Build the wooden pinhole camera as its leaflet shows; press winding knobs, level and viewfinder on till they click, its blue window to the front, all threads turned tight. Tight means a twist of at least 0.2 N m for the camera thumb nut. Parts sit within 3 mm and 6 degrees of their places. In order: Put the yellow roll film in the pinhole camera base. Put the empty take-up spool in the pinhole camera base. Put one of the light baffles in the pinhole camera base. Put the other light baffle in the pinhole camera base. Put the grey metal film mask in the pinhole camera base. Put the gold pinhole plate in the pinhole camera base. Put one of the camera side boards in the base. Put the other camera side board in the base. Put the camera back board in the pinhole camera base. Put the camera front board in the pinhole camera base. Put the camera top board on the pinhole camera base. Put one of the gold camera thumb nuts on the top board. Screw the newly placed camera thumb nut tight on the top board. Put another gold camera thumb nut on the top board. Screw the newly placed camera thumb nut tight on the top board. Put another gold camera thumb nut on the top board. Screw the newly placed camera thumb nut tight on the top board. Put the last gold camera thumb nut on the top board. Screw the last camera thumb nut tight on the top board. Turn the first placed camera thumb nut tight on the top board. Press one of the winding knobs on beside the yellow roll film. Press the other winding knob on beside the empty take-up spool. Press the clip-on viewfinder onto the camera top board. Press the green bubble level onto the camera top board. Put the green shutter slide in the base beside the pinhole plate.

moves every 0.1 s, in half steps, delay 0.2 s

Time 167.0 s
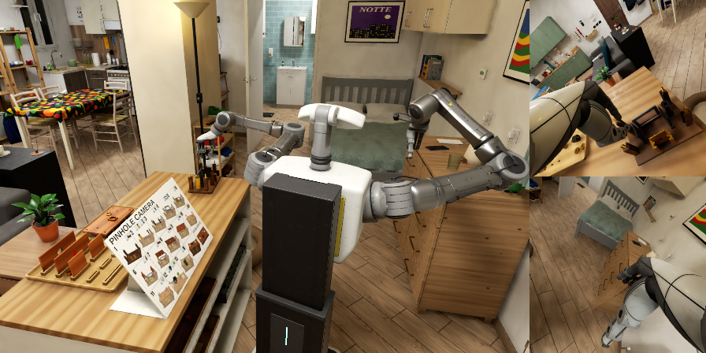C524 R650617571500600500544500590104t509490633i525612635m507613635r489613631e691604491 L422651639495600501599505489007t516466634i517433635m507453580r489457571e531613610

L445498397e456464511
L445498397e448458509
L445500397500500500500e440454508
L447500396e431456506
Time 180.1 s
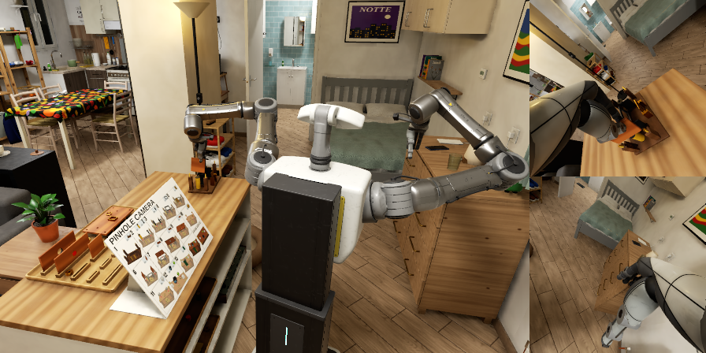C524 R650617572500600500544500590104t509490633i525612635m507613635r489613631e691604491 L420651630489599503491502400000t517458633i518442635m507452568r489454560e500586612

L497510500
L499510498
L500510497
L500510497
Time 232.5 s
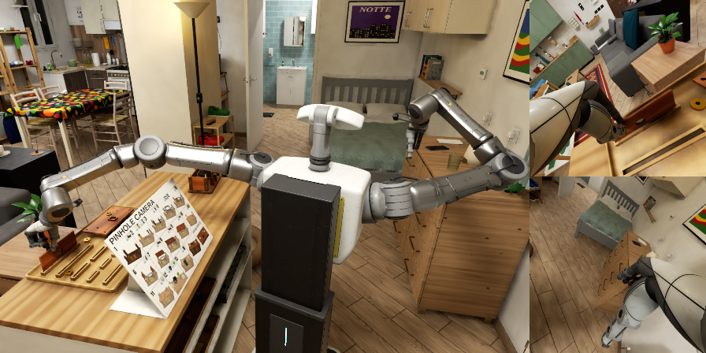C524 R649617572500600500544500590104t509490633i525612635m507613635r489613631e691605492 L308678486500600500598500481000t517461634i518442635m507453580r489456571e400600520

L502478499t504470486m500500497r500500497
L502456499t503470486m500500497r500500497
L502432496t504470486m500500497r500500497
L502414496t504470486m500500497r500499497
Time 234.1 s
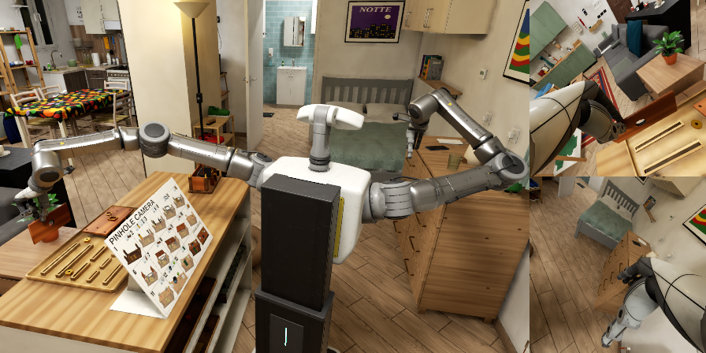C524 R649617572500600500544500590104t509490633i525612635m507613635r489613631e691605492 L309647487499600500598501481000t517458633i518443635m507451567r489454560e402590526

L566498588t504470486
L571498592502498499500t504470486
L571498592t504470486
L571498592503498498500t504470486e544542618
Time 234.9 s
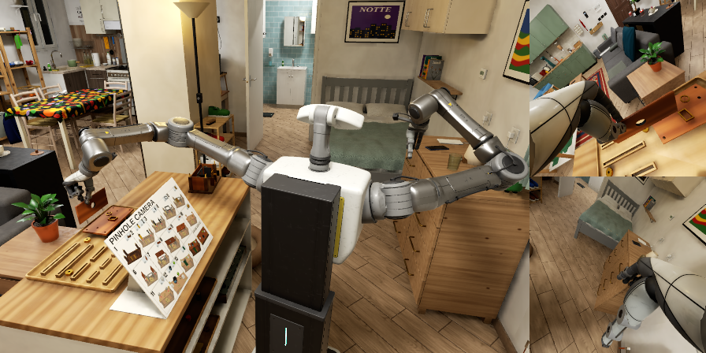C524 R649617572500600500544500590104t509490633i525612635m507613635r489613631e691605491 L333647519498600501599502483000t517458633i518443635m507451567r489454560e414598572

L571498592503498498500t504470486
L570498593t504470486
L570498593503498498500t504470486
L572498593t504470486
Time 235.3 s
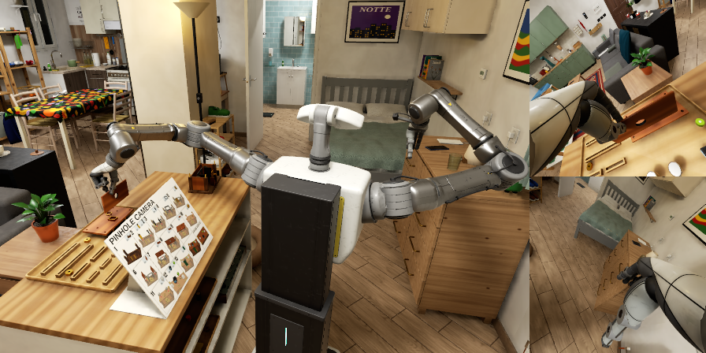C524 R650617572500600500544500590104t509490633i525612635m507613635r489613631e691605491 L347647538498600502599502485000t517458633i518443635m507451567r489454560e428606591

L572500593503498498500t504470486
L572498593t504470486
L570498593503500498500t504470485
L570498593503498498500t505470485
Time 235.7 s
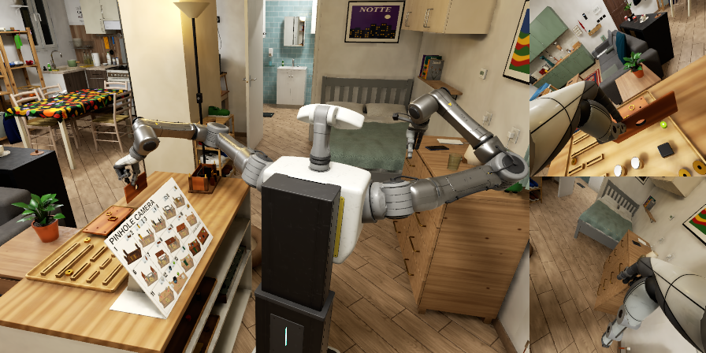C524 R650617572500600500544500590104t509490633i525612635m507613635r489613631e691605491 L362647558498600503599503486000t517458633i518443635m507451567r489454560e447612605

L571498592t505470486
L571496592t505470486
L571498592503500498500t505470486
L571498592503498498500t505470486
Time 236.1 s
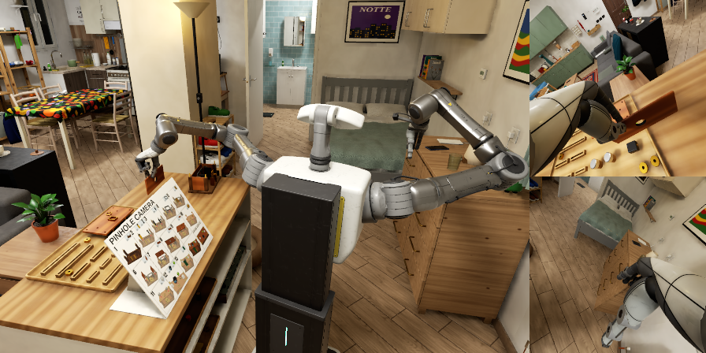C524 R650617572500600500544500590104t509490633i525612635m507613635r489613631e691604491 L376647577498600505599502487000t517458633i518443635m507451567r489454560e468617614

L570498590t505470486
L569498591502498499500t505470486
L569498591t505470486
L570498593t505470486
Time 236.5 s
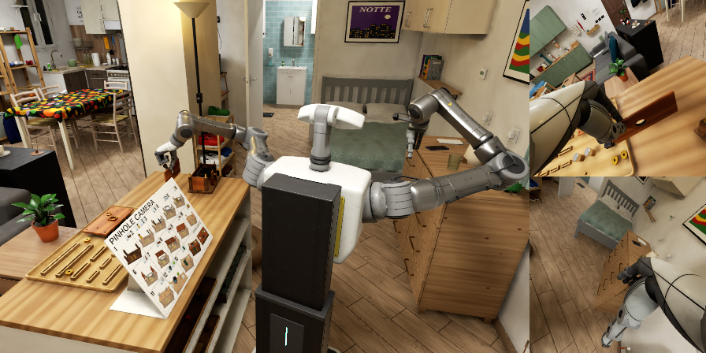C524 R650617572500600500544500590104t509490633i525612635m507613635r489613631e691604491 L390647596499600506599502489000t517458633i518443635m507451567r489454560e490621617

L570498593502498499500t505470486
L569498591t505470485
L569498591503498500500t505470485
L569498591t505470486
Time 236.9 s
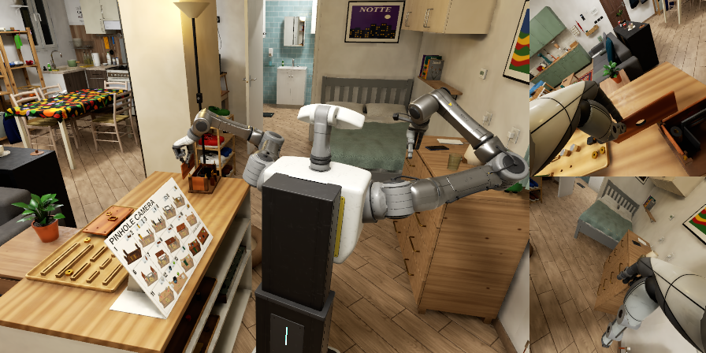C524 R650617572500600500544500590104t509490633i525612635m507613635r489613631e691604491 L405647616499600506599502490000t517458633i518443635m507451567r489454560e508626616

L565500586t505470486
L555504572502500499500t505470486
L539510553t505470486
L521514527t505470486
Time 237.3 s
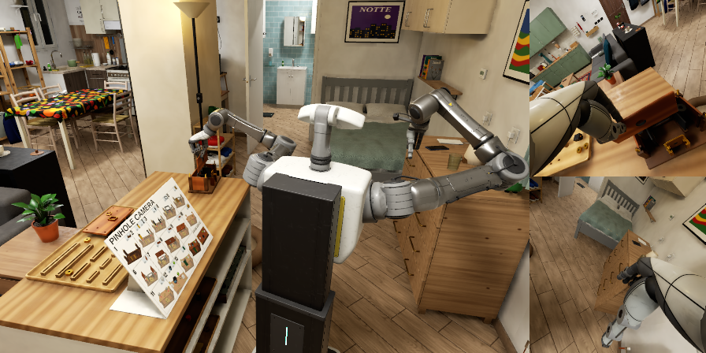C524 R650617572500600500544500590104t509490633i525612635m507613635r489613631e691604491 L419647634498600507600502491000t517458633i518443635m507451567r489454560e521630613

L506516508502500499500t505470485
L499512498t505470485
L498504497502500499500t505470485
Lt505470486
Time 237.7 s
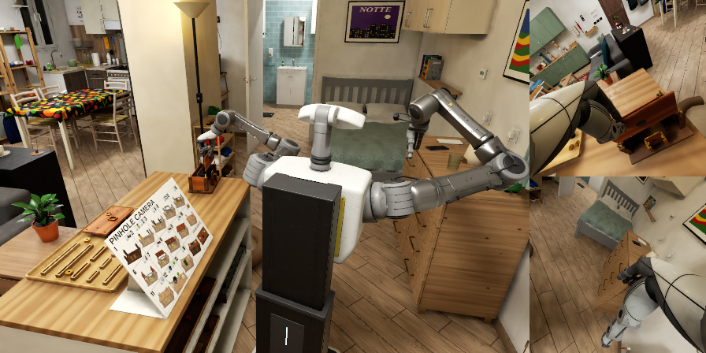C524 R650617572500600500544500590104t509490633i525612635m507613635r489613631e691604491 L425650642499600508600502491000t517458633i518443635m507451567r489454560e525633611

hold
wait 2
L497498500
hold
hold
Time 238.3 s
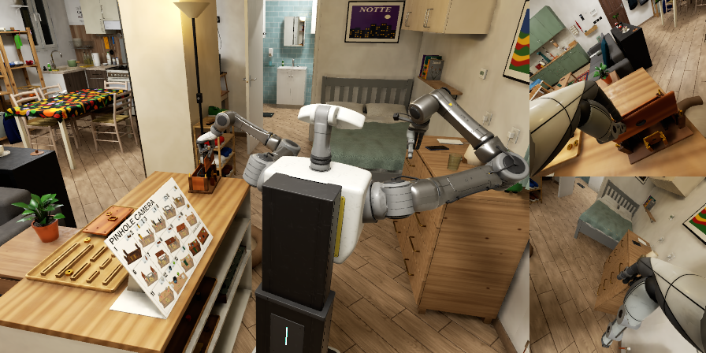C524 R650617572500600500544500590104t509490633i525612635m507613635r489613631e691604491 L425651642499600508600502491000t517458633i518443635m507451567r489454560e525633611

hold
L499500496
L499504496501498502500
L499508496
L500510497
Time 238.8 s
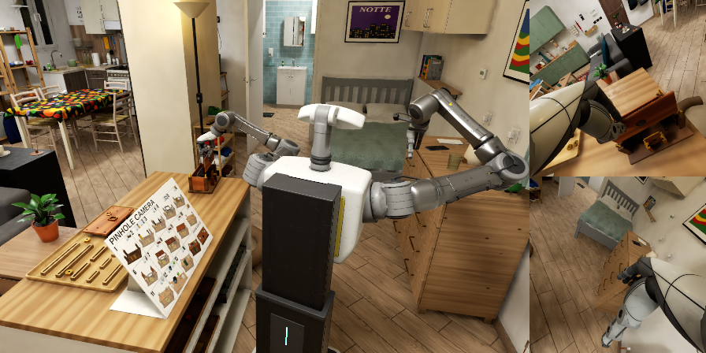C524 R650617572500600500544500590104t509490633i525612635m507613635r489613631e691604491 L424651642499600508600502492000t517458633i518443635m507451567r489454560e524633611

L499510498501500502500
L499510498
L499510498
L499510498
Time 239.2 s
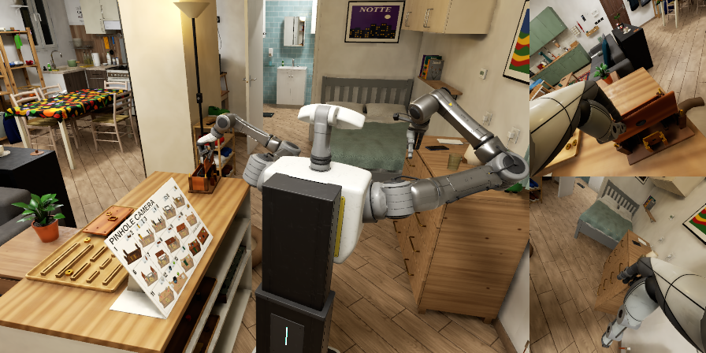C524 R650617572500600500544500590104t509490633i525612635m507613635r489613631e691604491 L424653642498600509600503492000t517458633i518443635m507451567r489454560e525636611

L499510498
L500510497
L499508496
L498506497
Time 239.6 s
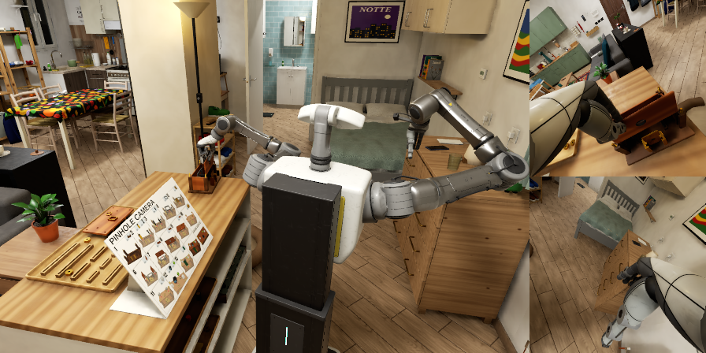C524 R650617572500600500544500590104t509490633i525612635m507613635r489613631e691604491 L424656642498600509600503492000t517458633i518443635m507451567r489454560e525638610

L498506497
L499504496
L499504496
L499502496497500500500
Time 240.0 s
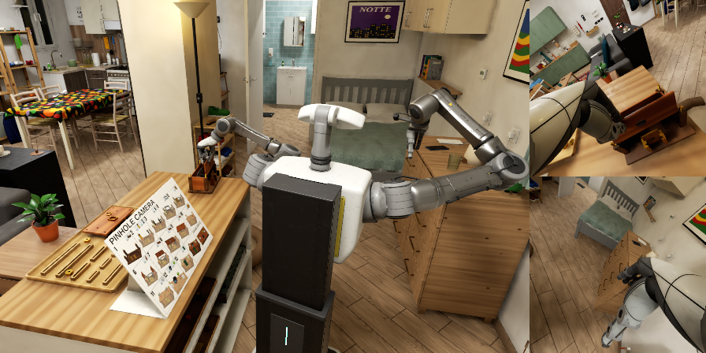C524 R650617572500600500544500590104t509490633i525612635m507613635r489613631e691604491 L424657642498600509600503492000t517458633i518443635m507451567r489454560e526639610

L499504498
L499504498497500500500
L499506498497500500500
L498504501496500501500
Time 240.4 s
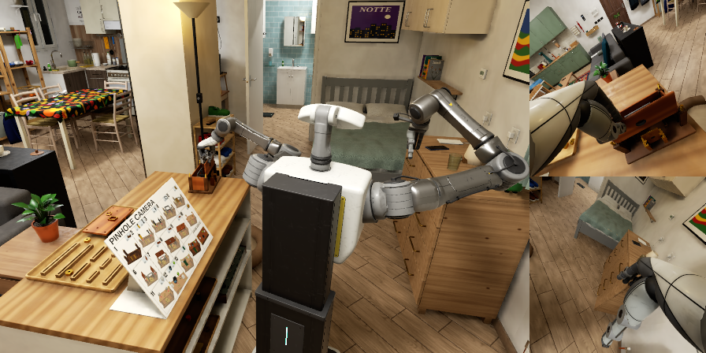C524 R650617571500600500544500590104t509490633i525612635m507613635r489613631e691604491 L424658642498600508600503492000t517458633i518443635m507451567r489454560e525639610

L500504503496500501500
L501506504
L500506503498500501500
hold
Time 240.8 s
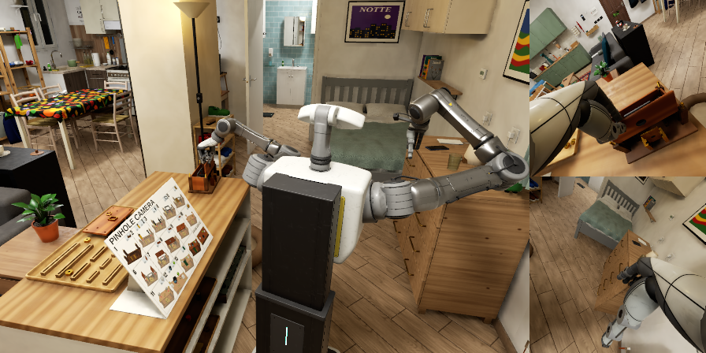C524 R650617572500600500544500590104t509490633i525612635m507613635r489613631e691604491 L424659642497600505600503492000t517458633i518443635m507451567r489454560e525640610

hold
hold
L500510497
L502524499
L502538499
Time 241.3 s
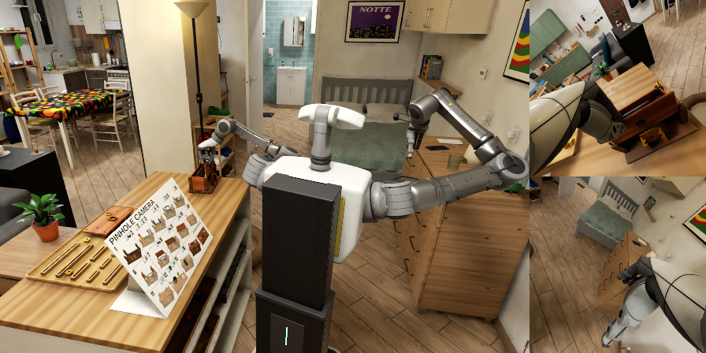C524 R650617572500600500544500590104t509490633i525612635m507613635r489613631e691604491 L424660643497600504600503492000t517458633i518443635m507451567r489454560e525641609

L499546498
L499552498
L499554498e508530487
L499540498
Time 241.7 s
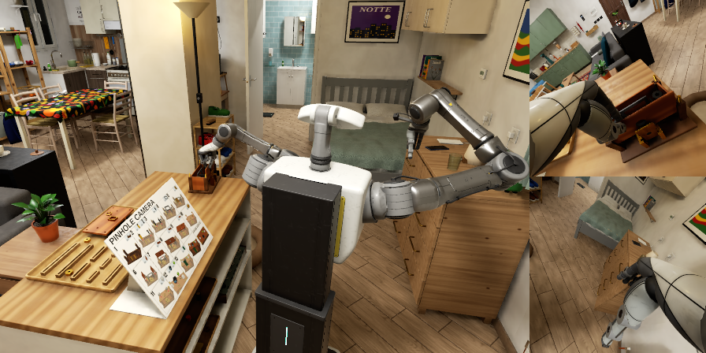C524 R650617572500600500544500590104t509490633i525612635m507613635r489613631e691604491 L425667643497600504600504492000t517458633i518443635m507451567r489454560e526646608

L500524497
L500510497
hold
hold
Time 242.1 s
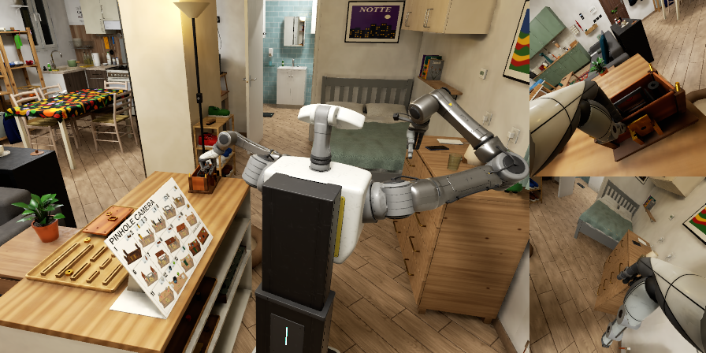C524 R650617572500600500544500590104t509490633i525612635m507613635r489613631e691604491 L425676643497600504600503492000t517458633i518443635m507451567r489454560e526651606

Lt503484494i502515493
Lt500501500i500501500
Li501500500
Li501500500
Lt500500499i500500499
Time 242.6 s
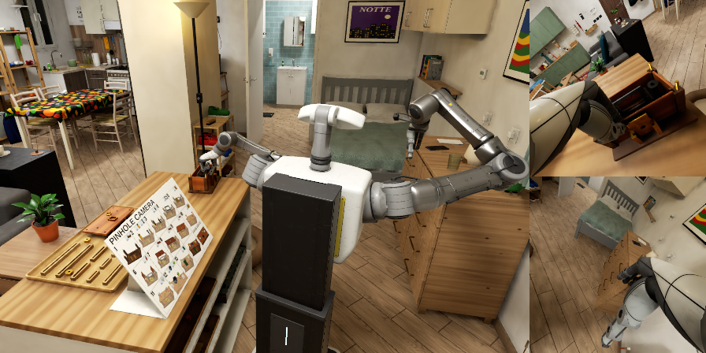C524 R650617571500600500544500590104t509490633i525612635m507613635r489613631e691604491 L425676643497600504600504492000t517460633i518441635m507451567r489454560e527651606

Lt500501500i500499500
Lt499503500i499497500
Lt499503500i499497500
Li500497500m500500501r500501501
Lt500501500i500497500m500501505r500502505
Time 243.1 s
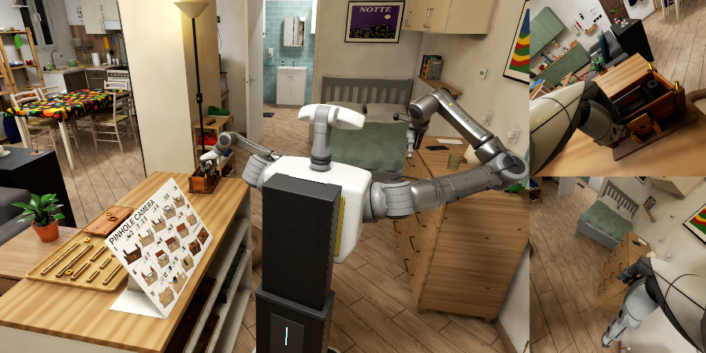C524 R650617572500600500544500590104t509490633i525612635m507613635r489613631e691604491 L425676643497600504600503492001t516462633i518439635m507451567r489454560e527651606

L499488498t500500501i499497500r500503507
L499470498t500500501m500501508r500502507
L499452498t500500501m500500505r500500506
L498440497m500499504
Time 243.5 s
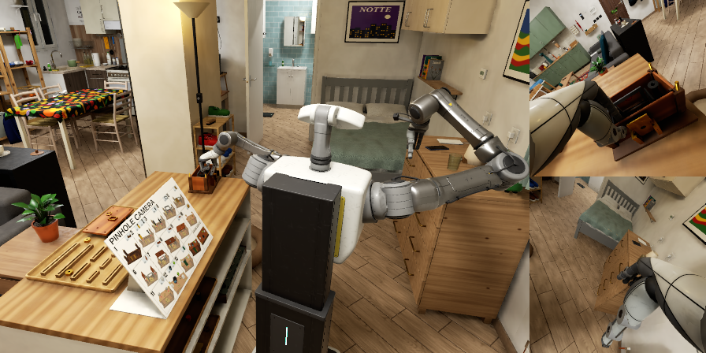C524 R650617572500600500544500590104t509490633i525612635m507613635r489613631e691604491 L425675643497600504600503492004t516464634i517435635m507453572r489457566e527651606

L498440497m500500502
L499446498m499500502r500500501
L500464497m499500502
L499482498m500500502
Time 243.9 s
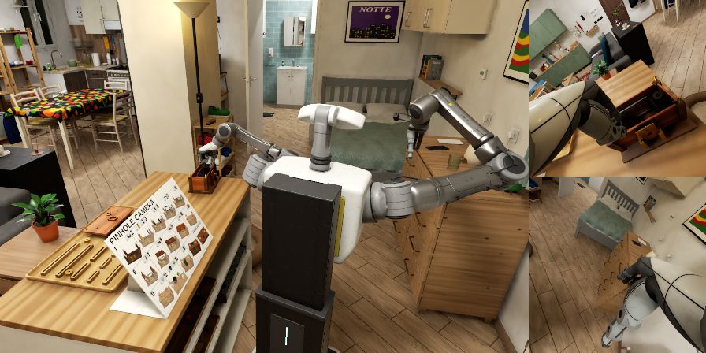C524 R650617571500600500544500590104t509490633i525612635m507613635r489613631e691604491 L425664643497600504600504492004t516464634i517435635m507453578r489456571e526644608

hold
L499498498
hold
Lt500502500i500497501m500500501
Lt498511502i500486503m499500510
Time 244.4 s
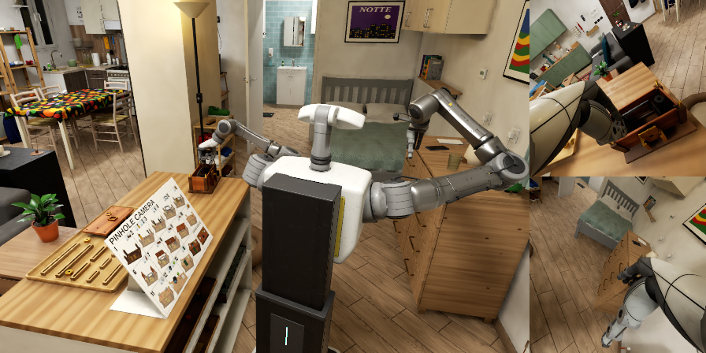C524 R650617572500600500544500590104t509490633i525612635m507613635r489613631e691604491 L425661643497600504600503492004t516464634i517435635m507453580r489456571e525642609

Lt495527502i503471503m498487536
Lt494536500i506464500m498456550
Lt495532496i505473497m500444540
Lt497520496i506483496m502456516
Lm502474502
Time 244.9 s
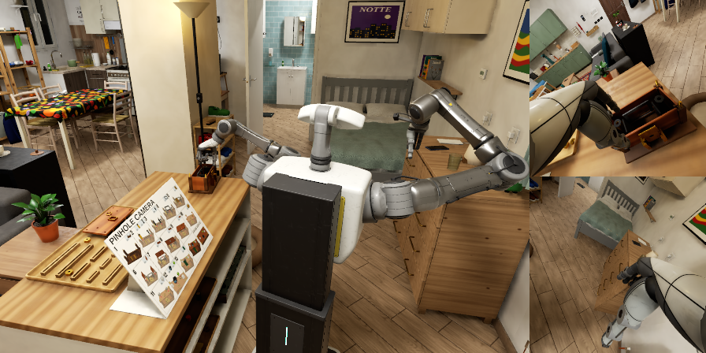C524 R650617572500600500544500590104t509490633i525612635m507613635r489613631e691604491 L425661643497600504600503492053t512490637i520405638m505438619r489456571e525642609

hold
hold
L478500476500502503500t501494501i501498499m500507500
L454500452t501490501i500502499m500512500
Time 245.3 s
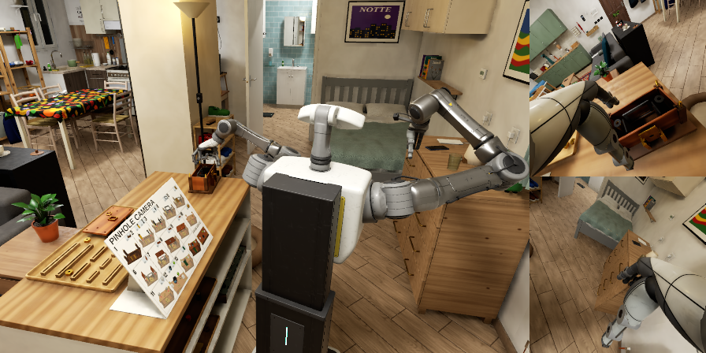C524 R650617571500600500544500590104t509490633i525612635m507613635r489613631e691604491 L425661643497600504600503492103t509510633i525393636m507389635r489456571e525642609

L432498428501502504500t502489500i500505499m500512500
L423498417501502504500t502490500i500506499m500510500e454496515
L419498412501502504500t502490500i500507499m500505500
L421498414499502506500t501495500i500508500m500505500
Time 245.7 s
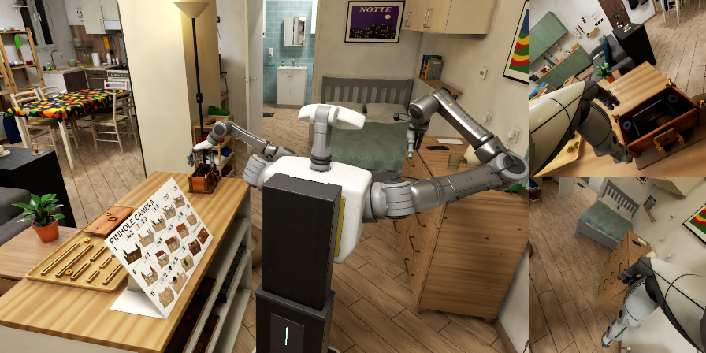C524 R650617572500600500544500590104t509490633i525612635m507613635r489613631e691604491 L417661635495600504599505491086t510500634i525396636m507399635r489456571e521642610

L421498414499502506500t501496500i500504500m500504500
L421498414499502506500i500505500
L419498412499502506500t500494500i500502500m500502500
L419500412499502506500t500499500i501500500
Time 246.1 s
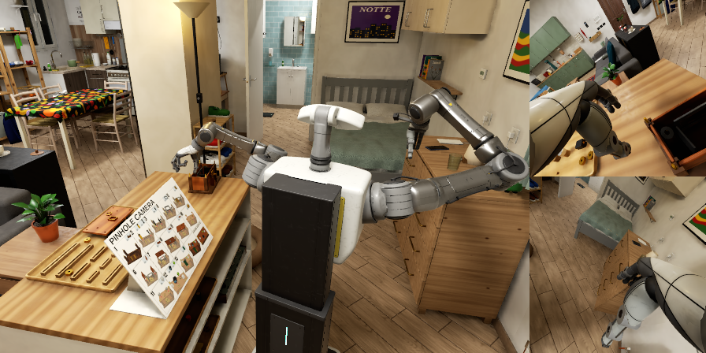C524 R650617571500600500544500590104t509490633i525612635m507613635r489613631e691605491 L400661618492600504599509489069t512491634i525405636m507407635r489456571e508641614

L419498412499502506500t500499500i500501500m500501500
L419498412501504504500t500502500i500501500m500499500
L419498412502504506500m500499500
L421498411500502507500
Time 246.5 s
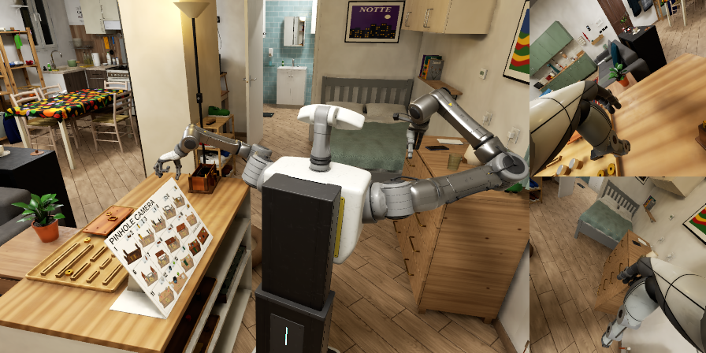C524 R650617572500600500544500590104t509490633i525612635m507613635r489613631e691605491 L384661600488599504598512487065t512488634i526407636m507409635r489456571e490641615

L422496413499502506500t500501500
L422498413499502506500
L421498411500502507500
L421498411500502507500
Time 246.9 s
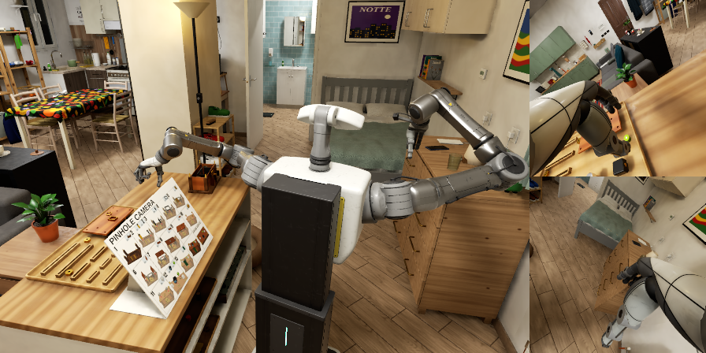C524 R650617572500600500544500590104t509490633i525612635m507613635r489613631e691605491 L367661583485599504598515485066t512490634i525408636m507408635r489456571e468640612

L422498413501502504500
L423500415501502504500
L429514423500502507500
L441532434
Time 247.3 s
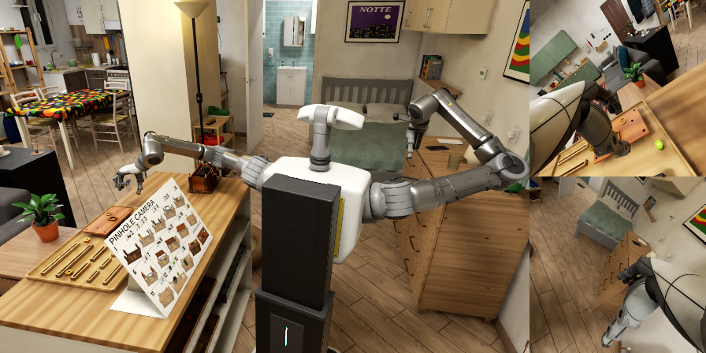C524 R649617572500600500544500590104t509490633i525612635m507613635r489613631e691605491 L350661566482598504597518483066t512490634i525408636m507408635r489456571e448638604

L462554456
L480568475500500503500
L494574492
L500566497
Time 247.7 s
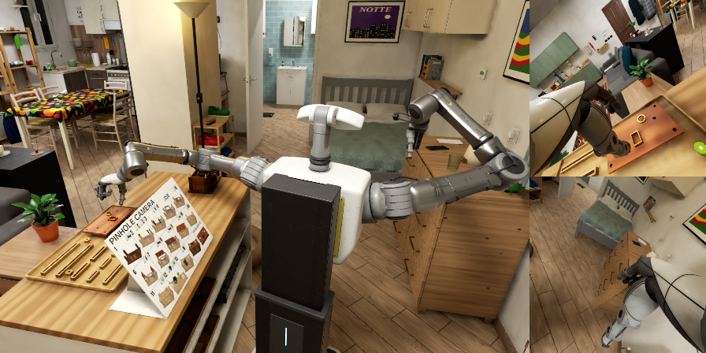C524 R649617571500600500544500590104t509490633i525612635m507613635r489613631e691605491 L338667553480598505596521481066t512490634i525408636m507408635r489456571e434638595

L503540498
hold
hold
hold
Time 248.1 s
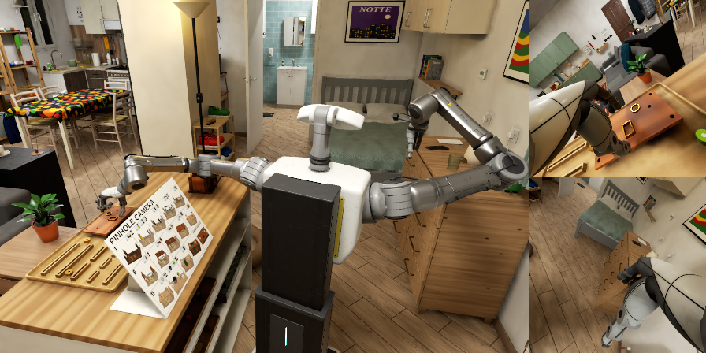C524 R650617572500600500544500590104t509490633i525612635m507613635r489613631e691605491 L337680552479598504596522481066t512490634i525408636m507408635r489456571e435644594

hold
hold
L502498499
hold
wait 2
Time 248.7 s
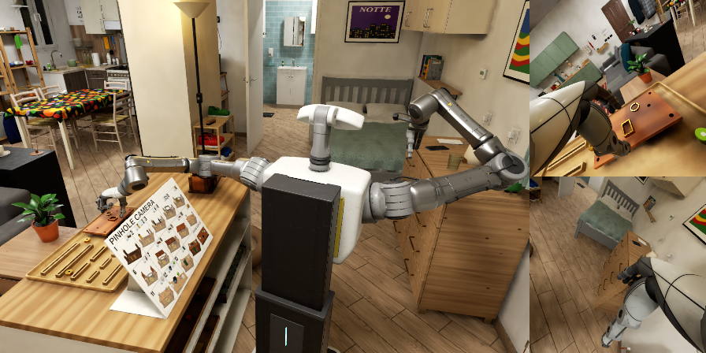C524 R649617572500600500544500590104t509490633i525612635m507613635r489613631e691605491 L337680552479598504596522481066t512490634i525408636m507408635r489456571e436645595

L503516498e504500502
L503534498
L503542498
L500536497
L500522497
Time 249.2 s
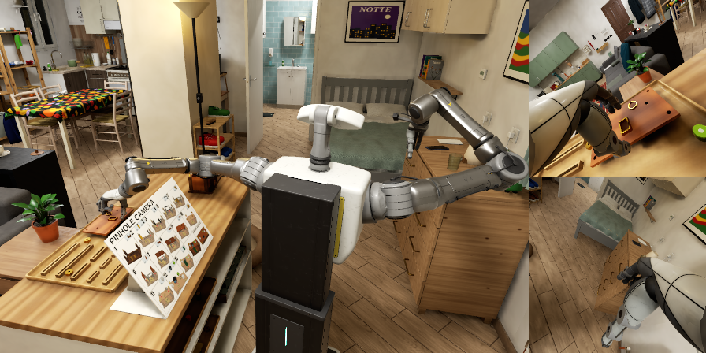C524 R650617572500600500544500590104t509490633i525612635m507613635r489613631e691605491 L337683552479598504596522481066t512490634i525408636m507408635r489456571e436645595

hold
hold
hold
hold
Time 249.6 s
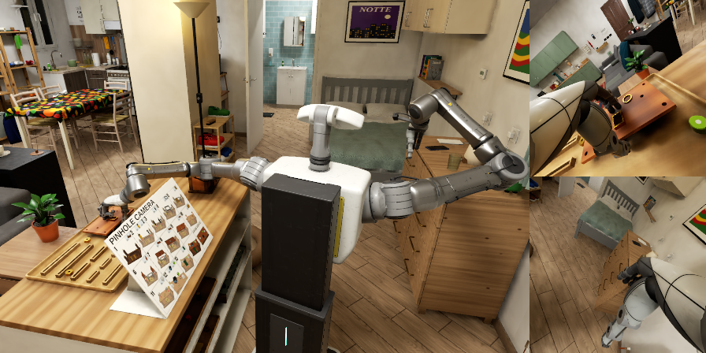C524 R649617572500600500544500590104t509490633i525612635m507613635r489613631e691605491 L337688552479598504596522481066t512490634i525408636m507408635r489456571e437648594

Lt500498500i500501500m500502500
Lt501495500i500504500m500505500
Li500505500
Lt501495500i500505500m500505500
Lt501496500i500505500m500505500
Lt501496500i500505500m500505500
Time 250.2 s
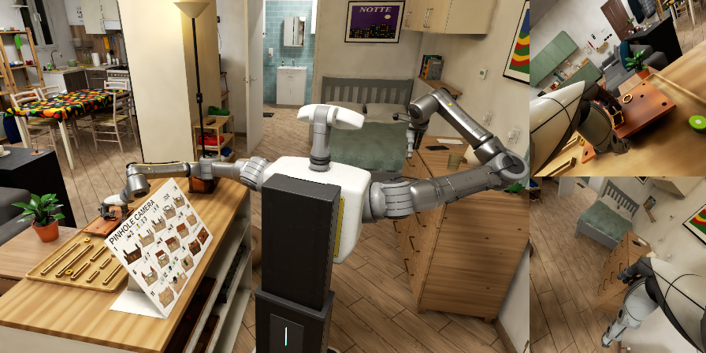C524 R650617572500600500544500590104t509490633i525612635m507613635r489613631e691605491 L337688552479598504596522481057t513486634i525412636m507412635r489456571e437648594

Lt500501500i500505500m500505500
Li500505500m500505500
Li500500499m500505500
Li500499500m500505500
Lm500505500
Lm500506500
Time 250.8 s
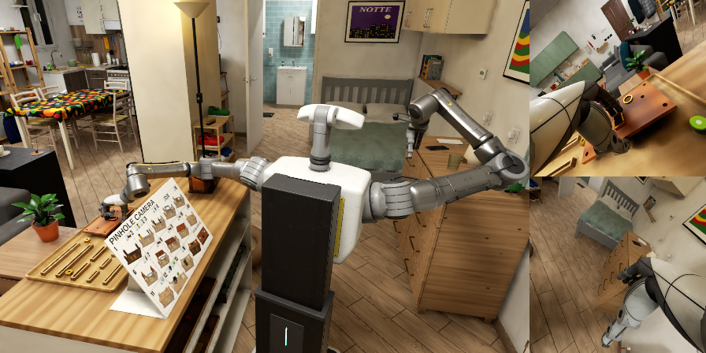C524 R650617572500600500544500590104t509490633i525612635m507613635r489613631e691605491 L337688552478598504596522481053t513486634i526417635m507417635r489456571e437648594

Lt500495500i500502500m500503499
Lt501488499i500506499m500506498r500500498
Lt501481497i499509498m500509497r500500497
Lt501481497m500510497r500500497
L502498499t501480497i499509499m499511498r500500497
L502482499t501481497r500500497
L500462497t501481497r500500497
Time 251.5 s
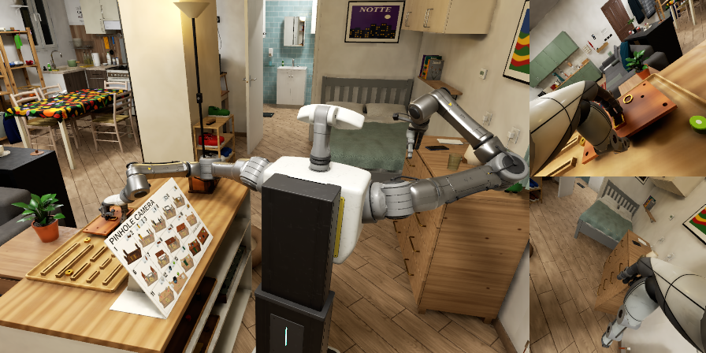C524 R650617572500600500544500590104t509490633i525612635m507613635r489613631e691605491 L337688552478598504596522481049t513483634i525418635m507418635r489456568e437648594

L499438496t501480497r500500497
L500422497t501480497m500510497r500499497
L502412496t501480497r500499497
L500410497t501480497
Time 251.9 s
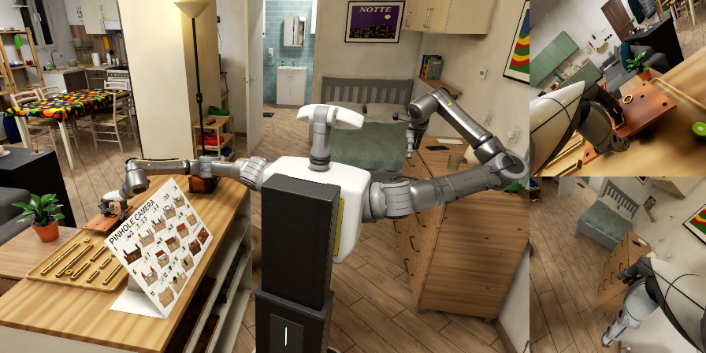C524 R649617572500600500544500590104t509490633i525612635m507613635r489613631e691605491 L337682552479598504596522481049t513483634i525419636m506419636r489456565e436645595

L500422497t501480496r500499498
L500438497t501480496
L500464497t501480497r500498499
L500484497t500480497
